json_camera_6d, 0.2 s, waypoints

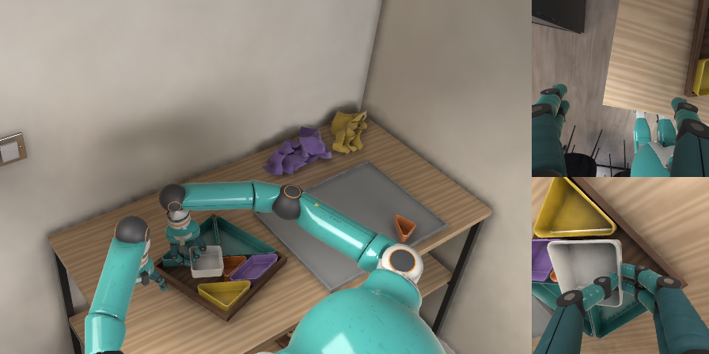R -208 225 1827, 11 74 67, -98 19 -5, 0, tips 0 -8 144, 12 7 146, -12 7 146. L -300 295 1560, -7 76 65, 70 -42 57, 126, tips 0 75 145, 12 -74 147, -12 -74 147. Base. Camera 1469, 7 -76 -65
{"right": {"position": [-0.208, 0.225, 1.827], "rotation": [0.159, 0.651, -0.742, -0.981, 0.187, -0.047], "gripper": 0.000, "thumb": [0.000, -0.008, 0.144], "index": [0.012, 0.007, 0.146], "middle": [-0.012, 0.007, 0.146]}, "left": {"position": [-0.300, 0.295, 1.560], "rotation": [-0.708, -0.498, 0.501, 0.703, -0.424, 0.571], "gripper": 0.126, "thumb": [0.000, 0.075, 0.145], "index": [0.012, -0.074, 0.147], "middle": [-0.012, -0.074, 0.147]}, "base": [0.000, 0.000, 0.000]}

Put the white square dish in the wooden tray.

{"right": {"position": [-0.209, 0.229, 1.831], "rotation": [0.160, 0.652, -0.741, -0.981, 0.187, -0.047], "gripper": 0.000, "thumb": [0.000, 0.018, 0.128], "index": [0.012, -0.014, 0.135], "middle": [-0.012, -0.014, 0.135]}, "left": {"position": [-0.300, 0.295, 1.560], "rotation": [-0.708, -0.498, 0.501, 0.703, -0.425, 0.571], "gripper": 0.126, "thumb": [0.000, 0.075, 0.145], "index": [0.012, -0.074, 0.147], "middle": [-0.012, -0.074, 0.147]}, "base": [0.000, 0.000, 0.000]}
